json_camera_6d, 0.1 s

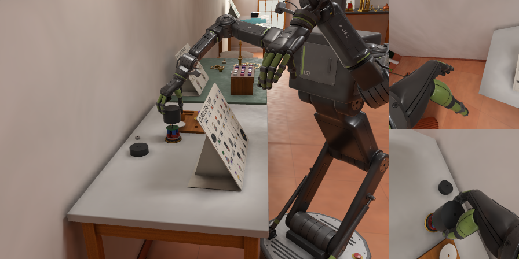R -101 -87 1633, 4 92 40, -86 23 -46, 70, tips 15 4 125, 24 90 125, 6 90 125, -10 43 56, -22 42 51. L 221 -133 978, 3 92 40, 82 -25 51, 96, tips 15 12 123, 21 -106 124, 4 -106 125, -13 -107 122, -28 -104 102. Base. Camera 708, -3 -92 -40
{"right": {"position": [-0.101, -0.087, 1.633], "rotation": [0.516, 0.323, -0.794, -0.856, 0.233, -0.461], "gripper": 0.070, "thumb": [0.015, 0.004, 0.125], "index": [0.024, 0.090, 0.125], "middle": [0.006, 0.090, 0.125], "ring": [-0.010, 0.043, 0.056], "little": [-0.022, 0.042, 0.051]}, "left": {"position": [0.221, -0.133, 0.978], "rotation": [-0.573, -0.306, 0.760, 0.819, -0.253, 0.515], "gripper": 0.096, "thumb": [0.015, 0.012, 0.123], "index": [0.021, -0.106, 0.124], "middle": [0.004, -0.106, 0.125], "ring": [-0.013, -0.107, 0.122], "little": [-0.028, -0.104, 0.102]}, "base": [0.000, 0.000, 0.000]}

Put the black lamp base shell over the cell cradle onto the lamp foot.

{"right": {"position": [-0.102, -0.061, 1.644], "rotation": [0.515, 0.320, -0.795, -0.856, 0.233, -0.461], "gripper": 0.056, "thumb": [0.015, 0.018, 0.125], "index": [0.022, 0.084, 0.125], "middle": [0.007, 0.083, 0.125], "ring": [-0.010, 0.043, 0.056], "little": [-0.021, 0.041, 0.052]}, "left": {"position": [0.221, -0.133, 0.978], "rotation": [-0.572, -0.306, 0.760, 0.819, -0.254, 0.514], "gripper": 0.096, "thumb": [0.015, 0.012, 0.123], "index": [0.021, -0.106, 0.124], "middle": [0.004, -0.106, 0.125], "ring": [-0.013, -0.107, 0.122], "little": [-0.028, -0.104, 0.102]}, "base": [0.000, 0.000, 0.000]}
